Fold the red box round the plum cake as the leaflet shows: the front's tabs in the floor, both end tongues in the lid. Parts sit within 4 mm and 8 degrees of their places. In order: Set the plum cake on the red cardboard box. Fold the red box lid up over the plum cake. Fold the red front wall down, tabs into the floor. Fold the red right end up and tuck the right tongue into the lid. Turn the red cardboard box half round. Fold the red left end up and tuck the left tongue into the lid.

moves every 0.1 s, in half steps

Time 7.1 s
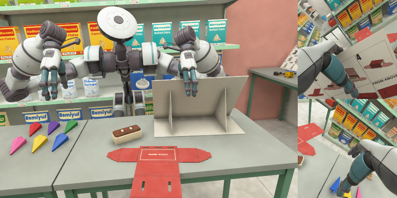C520 R403552430500600500506500400119t521487652i530630654m506630655e313563488 L539564452500600500494500600119t521513652i530370654m506370654e609584530

hold
L500498500
R500502500 L500496500
Re497496505 L500492500e503488504
Re496492507 L500488500e504482506
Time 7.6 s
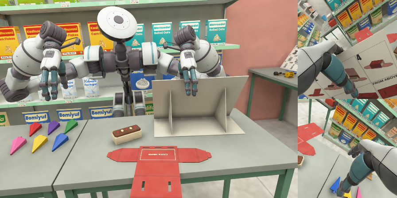C520 R403552430500600500506500400119t521487652i530630654m506630655e313563488 L539563452500600500494500600119t521513652i530370654m506370654e609583529

Re495490509 L500482500e502478505
Re495490511 L499480502e500478504
Re493488514 L500476500e502474505
R500504500e493486514 L500474500e502470505
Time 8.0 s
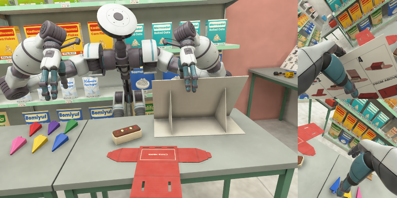C520 R403552430500600500506500400119t521487652i530630654m506630655e312561490 L539559452500600500494500600119t521513652i530370654m506370654e609577530

Re492484516 L500470500e500468504
Re493482519 L500466500e500466504
Re493480519 L500464500e500462504
Re490478520 L500462500e500460504
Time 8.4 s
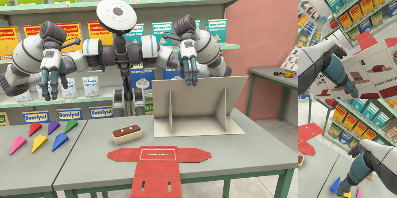C520 R403552430500600500506500400119t521487652i530630654m506630655e310557494 L539551452500600500494500600119t521513652i530370654m506370654e609570531

Re490476520 L500460500e500460504
Re492476521 L500456500e498458504
Re491474522 L500456500e500456504
Re491472522 L500456500e500454504
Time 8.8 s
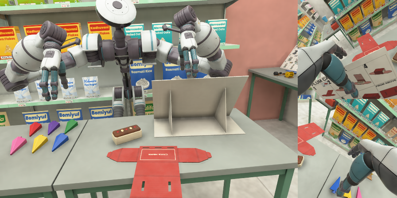C520 R404552430500600500506500400119t521487652i530630654m506630655e308551498 L539542452500600500494500600119t521513652i530370654m506370654e609560531

Re491472522 L500454500e500454504
Re492472521 L500454500e500454504
R500502500e492470521 L500454500498500499500e500454504
Re492472521 L500454500e498456504
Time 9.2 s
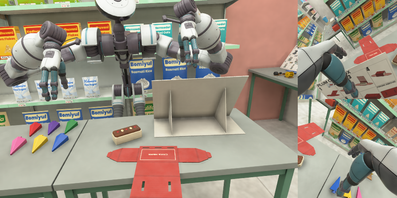C520 R404552430500600500506500400119t521487652i530630654m506630655e307545503 L539532452500600500494500600119t521513652i530370654m506370654e609550532

Re494470521 L500454500e498456504
Re494468521 L500456500e499454506
Re494468521 L500458500e500454509
Re495466520 L500460500e500454509
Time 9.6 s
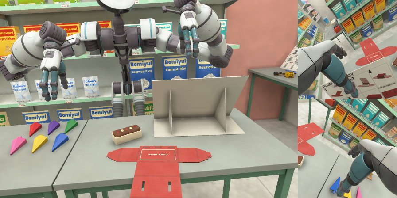C520 R403552430500600500506500400119t521487652i530630654m506630655e306538507 L539522452500600499494501600119t521513652i530370654m506370654e608540533

Re496468521 L500462500e499456511
Re497468519 L500464500e498460513
R500498500e498470517 L500468500e499462511
Re497474514 L500472500e500468509
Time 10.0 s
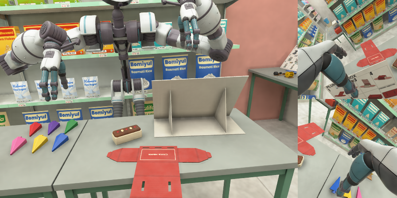C520 R403552430500600500506500400119t521487652i530630654m506630655e305531511 L539514452500600499494501600119t521513652i530370654m506370654e608531535

Re498478513 L500476500e498472508
Re499480511 L500478500e498476508
R500496500e500482509 L500484500e497480505
L500488500
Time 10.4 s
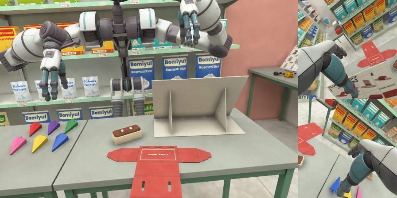C520 R403552430500600500506500400119t521487652i530630654m506630655e305527514 L539510452500600499494501600119t521513652i530370654m506370654e608526537

Re499490506 L500490500e498490504
L500496500502500501500
hold
L500504500
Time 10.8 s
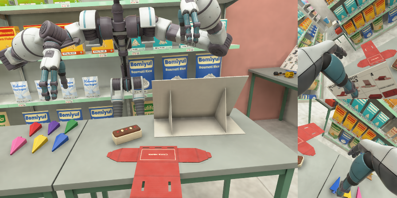C520 R403552430500600500506500400119t521487652i530630654m506630655e305526514 L539509452500600500494500600119t521513652i530370654m506370654e607525537

hold
hold
hold
R511504501501498498500t500501500i500499500
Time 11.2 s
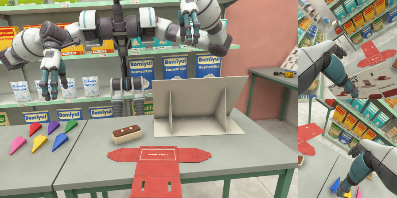C520 R404552430500600500506500400119t521487652i530630654m506630655e305526514 L539509452500600500494500600119t521513652i530370654m506370654e607525537

R521510502500496496500t500505501i500497501m500498500
R531516500501494494500t500501500i500499500m500499500
R534518499502492492500t500502501i500497501m500496500
R538522499503492490500
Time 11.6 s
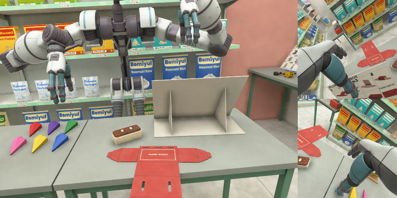C520 R411556430505600502511501401117t521489653i530627654m506628654e307528513 L539509452500600500494500600119t521513652i530370654m506370654e607525537

R542524501503492490500t500504501i500497500m500499500
R545526500501490489500i500497500m500497500
R546528498501490489500t500504501i500499500m500498500
R547532499502490487500t500511502i500494502m500495500
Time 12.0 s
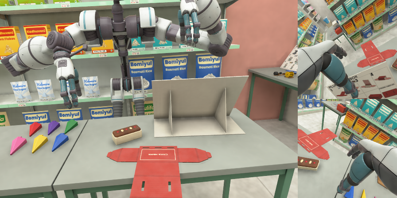C520 R421562430512599504518502402110t521494654i530624655m506625654e311533511 L539509452500600500494500600119t521513652i530370654m506370654e607525537

R550534498502490487500t500502500i500497500m500498500
R550538498502488487500t500501499i500497499m500495500
R552542499503488486500t500498499m500495500
R551540501503490486500t500501499i500497499m500495500
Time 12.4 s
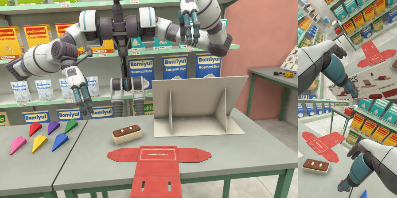C520 R432570430521597508527502404101t522497654i530619654m506619654e315539510 L539509452500600500494500600119t521513652i530370654m506370654e607525537

R550540503502490487500t500503500i500495500m500495500
R549540500502488487500i500495500m500495500
R548540498503488486500t500504500i500495500m500495500
R546540498503488486500m500496500
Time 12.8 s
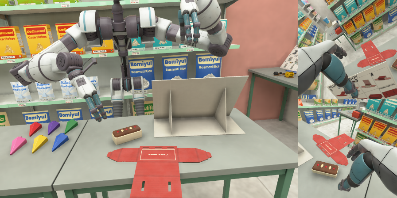C520 R443579430529595512535501406091t522501654i530613654m506613654e320546509 L539509452500600500494500600119t521513652i530370654m506370654e607525537

R545540500502490487500t500503499i500496500m500496500
R544538502502492492500t500503500
R539538502503494495500i500496500
R539536502501494494500t500510501i500492501m500496500
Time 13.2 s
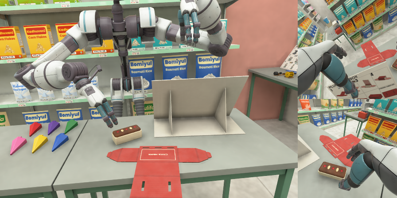C520 R453587431534593516541501409084t522505653i530608654m506610654e326552507 L539509452500600500494500600119t521513652i530370654m506370654e607525537

R535536502500496496500t500503500i500499500m500498500
R533532506502496496500t500502500i500499500
R529530504502496496500t500503500i500498500m500498500
R528528503t499500500i500501500m500499500
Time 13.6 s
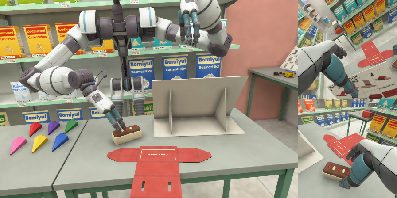C520 R460594432536592518544500410075t522510654i530605655m506607654e331556507 L539509452500600500494500600119t521513652i530370654m506370654e607525537

R520524501499498497500
R511512501m500501500
hold
R500500500500500500500
hold
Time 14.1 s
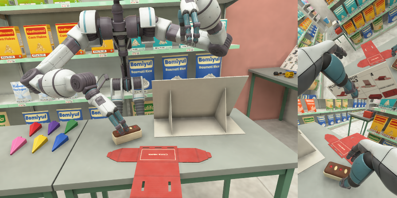C520 R462597432536591518545500411078t521509654i530607655m506607654e333558507 L539509452500600500494500600119t521513652i530370654m506370654e607525537

Ri500499500m500499500
R505508503t500501500i500498500
R509518505t501505500i500495500m500498500
R512528506t500501500i500499500
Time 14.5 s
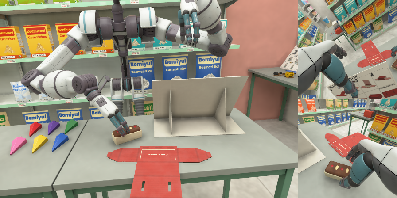C520 R463599432536591518545500411073t521511654i530604655m506606654e334559507 L539509452500600500494500600119t521513652i530370654m506370654e607525537

R514532507t500503500i500497500m500498500
R513536509t500509500i500493500m500495500
R512534508t500501500i500499500m500498500
R510528507t500501500i500499500m500498500
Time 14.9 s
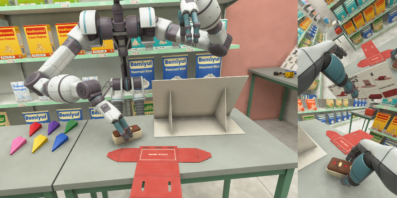C520 R466607434536591518545500411066t521516654i530601655m506603654e336563508 L539509452500600500494500600119t521513652i530370654m506370654e607525537

R508522506t500496500i500504500m500501500
R505514503i500502500
hold
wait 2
Rt500503499i500496500m500496500
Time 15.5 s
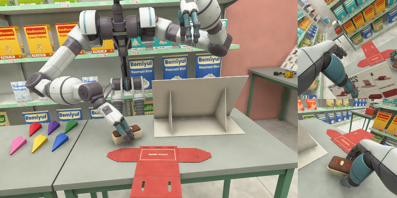C520 R467609434536591518545500411070t521513654i530603655m506603654e337564509 L539509452500600500494500600119t521513652i530370654m506370654e607525537

Rt500504500i500495500m500495500
Rt500504500i500495500m500495500
Rt500504500i500495500m500495500
Rt500504500i500495500m500495500
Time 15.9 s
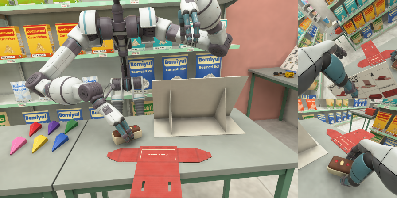C520 R467609434536591518545500411060t521517654i530597655m506598655e337564509 L539509452500600500494500600119t521513652i530370654m506370654e607525537

Rt500504500i500495500m500495500
Rt500504500i500495500m500495500
Rt500499500i500501500m500501500
Rt500505499i500497499m500499499
Rt500511499i500494499m500497499
Rt501515498i500491499m500495499
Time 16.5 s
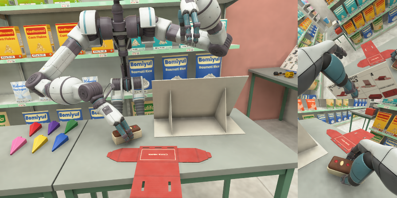C520 R467609435536591518545500411052t521521653i530593654m506594654e337564509 L539509452500600500494500600119t521513652i530370654m506370654e607525537

Rt501513498
Rt501514498i500490499m500494499
R498492499
R498478495t501514498
R500468491
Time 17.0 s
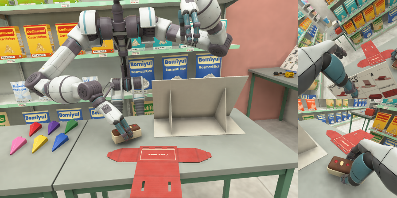C520 R467606434536591518545500411051t521521653i530592655m506593654e337563508 L539509452500600500494500600119t521513652i530370654m506370654e607525537

R504470488500502500500
R506474483500508500500
R511478474500514500500
R514484463500518500500
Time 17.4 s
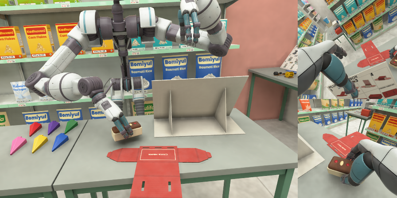C520 R468602429537591516538500408051t521521653i530592655m506593654e339563506 L539509452500600500494500600119t521513652i530370654m506370654e607525537

R520488452500520500500
R524490445500522500500
R528490445500522500500e555516481
R531492448499522502500
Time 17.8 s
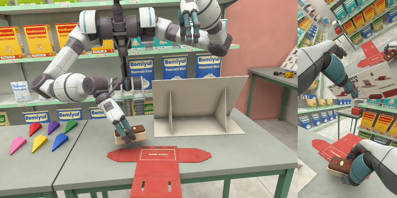C520 R474600417540591510523501403051t521521653i530592655m506593654e348565501 L539509452500600500494500600119t521513652i530370654m506370654e607524537

R536494455497522501500
R539500464497522501500
R541504467497518501500
R544504471500516500500
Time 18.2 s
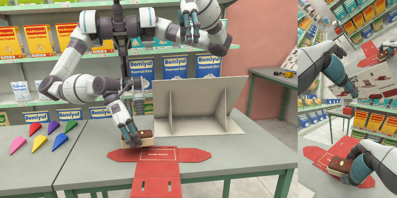C520 R482600409540591504509500400051t521521653i530592655m506593654e361568497 L539509452500600500494500600119t521513652i530370654m506370654e607524537

R545506473500514500500
R548510477497514501500
R547512481497514501500
R545512487497512501500
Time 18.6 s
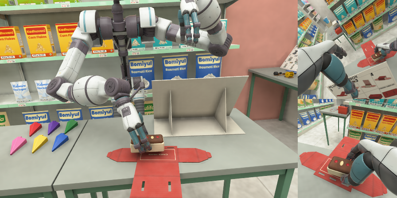C520 R492603403541591500499500400051t521521653i530592655m506593654e373570494 L539509452500600500494500600119t521513652i530370654m506370654e607524537

R540512491499512502500
R537512494500510500500e547512501
R534510495498508499500
R524508497498506499500
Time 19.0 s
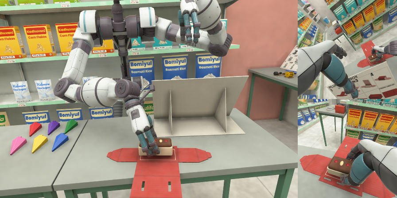C520 R500605402540591497492500400051t521521653i530592655m506593654e383572494 L539509452500600500494500600119t521513652i530370654m506370654e607524537

hold
hold
R499498502
hold
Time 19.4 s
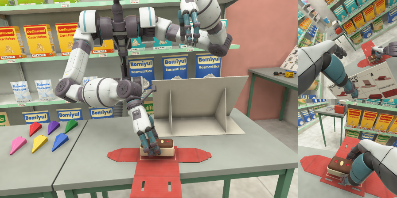C520 R500606402541591496491500400051t521521653i530592655m506593654e384572494 L539509452500600500494500600119t521513652i530370654m506370654e607524537

hold
hold
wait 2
R500500500e498494495
R501502498e496488489
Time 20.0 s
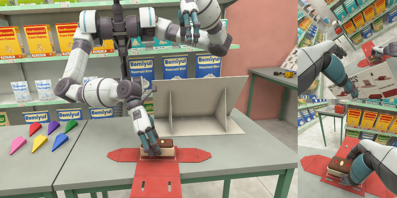C520 R501606402540591496491500400051t521521653i530592655m506593654e384571494 L539509452500600500494500600119t521513652i530370654m506370654e607524537

R501504498e495484488
R503508499500502500500e495486488
R500508500
R497508501
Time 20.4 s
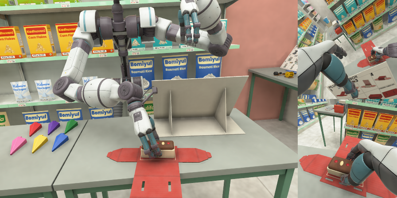C520 R501608402540591496490500400051t521521653i530592655m506593654e383569492 L539509452500600500494500600119t521513652i530370654m506370654e607524537

R498504499
R500502500
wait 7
R500502500t501507499i500495499m500497499
Rt499500500i500499500m500499500
Rt500499500i500501500m500501500
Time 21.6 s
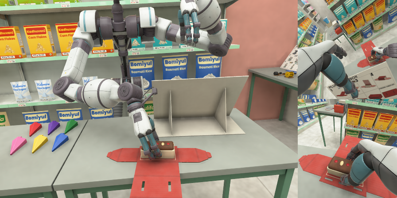C520 R501608401540591496490500400053t521520653i530593655m506593655e383569492 L539509452500600500494500600119t521513652i530370654m506370654e607524537

Ri500501500m500501500
Rt500499500i500501500m500501500
Ri500501500m500501500
Rt500495500i500505500m500505500
Rt500493500i500510500m500509500
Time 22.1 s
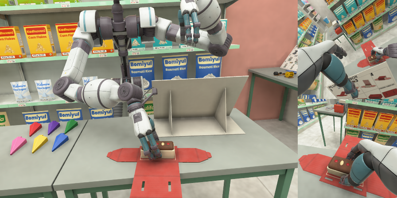C520 R501609401540591496490500400057t521518653i530596655m506596655e383569492 L539509452500600500494500600119t521513652i530370654m506370654e607524537

Ri500508500
Rt500497500m500504500
hold
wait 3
R497492501
